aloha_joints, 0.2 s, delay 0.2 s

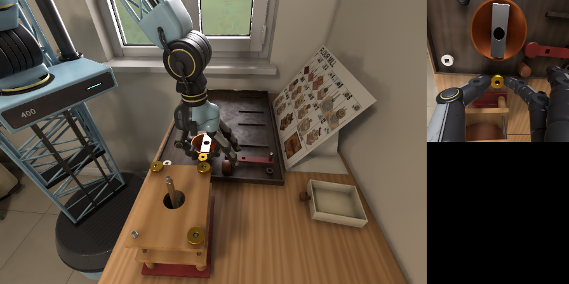R joints -12 33 6 116 -6 29 -9, 628 178 945, 4 2 -100, 86 52 4, 23, tips 0 -25 176, 30 99 175, 0 21 178, -30 95 177. Torso joints 555. Camera 912 -141 1364, -46 60 -66, 81 59 -3
[-0.208, 0.572, 0.111, 2.022, -0.104, 0.511, -0.153, 0.15, 0.000, -0.025, 0.176, 0.030, 0.099, 0.175, 0.000, 0.021, 0.178, -0.030, 0.095, 0.177, 0.555]

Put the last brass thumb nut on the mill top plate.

[-0.203, 0.506, 0.113, 2.006, -0.085, 0.591, -0.138, 0.06, 0.000, -0.016, 0.173, 0.030, 0.099, 0.175, 0.000, 0.007, 0.173, -0.030, 0.094, 0.177, 0.555]
